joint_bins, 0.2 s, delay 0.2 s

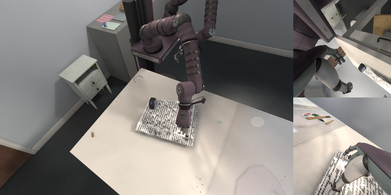R joints -2 55 -56 81 11 13 48, 607 -648 947, 21 3 -98, 23 -97 2, 80, tips 14 -23 137, 15 110 140, 6 35 80, -9 32 70, -22 32 62. L joints -16 45 13 113 63 52 115, 363 -214 1032, 16 -98 -10, 92 11 38, 67, tips 15 -1 140, 24 -83 141, 6 -83 141, -9 -32 70, -22 -32 62. Torso joints 594. Camera 664 -994 1754, -40 42 -81, 83 54 -13

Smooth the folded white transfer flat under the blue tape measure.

112 127 119 145 131 123 130 182 128 128 128 128 128 128 128 128 128 128 128 128 128 128 128 128 128 128 128 128 128 128 149 128 128 128 128 128 128 128 128 128 128 128 128 128 128 128 128
